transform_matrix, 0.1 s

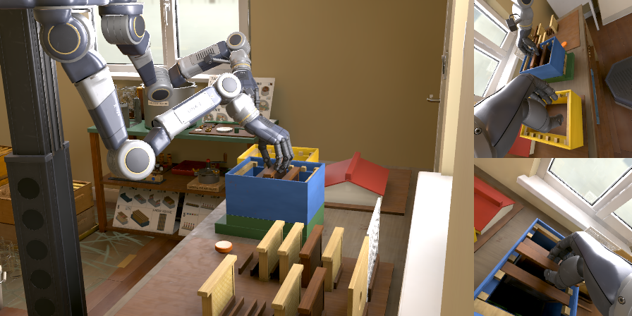R 524 -12 179, 7 8 -99, 96 -26 5, 15, tips 15 31 124, 22 61 125, 5 61 126, -13 61 122, -27 58 110. L 405 312 242, 0 -1 -100, -22 98 -1, 29, tips 15 -25 124, 21 -69 126, 4 -69 126, -12 -69 121, -28 -71 109. Base. Camera 550 -1387 605, -9 95 -28, 100 9 -2
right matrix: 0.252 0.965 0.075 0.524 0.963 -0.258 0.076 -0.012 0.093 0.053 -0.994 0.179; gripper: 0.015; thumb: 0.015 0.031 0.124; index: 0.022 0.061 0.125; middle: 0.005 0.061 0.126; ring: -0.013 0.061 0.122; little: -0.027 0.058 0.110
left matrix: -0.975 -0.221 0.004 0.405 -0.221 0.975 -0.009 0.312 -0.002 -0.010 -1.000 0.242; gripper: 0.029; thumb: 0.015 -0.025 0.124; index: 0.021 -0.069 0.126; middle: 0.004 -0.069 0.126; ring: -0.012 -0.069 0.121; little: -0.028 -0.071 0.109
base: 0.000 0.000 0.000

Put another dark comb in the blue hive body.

right matrix: 0.253 0.965 0.075 0.525 0.963 -0.258 0.076 -0.012 0.093 0.053 -0.994 0.174; gripper: 0.001; thumb: 0.015 0.045 0.120; index: 0.021 0.053 0.123; middle: 0.004 0.059 0.125; ring: -0.013 0.058 0.121
left ring: -0.012 -0.069 0.122
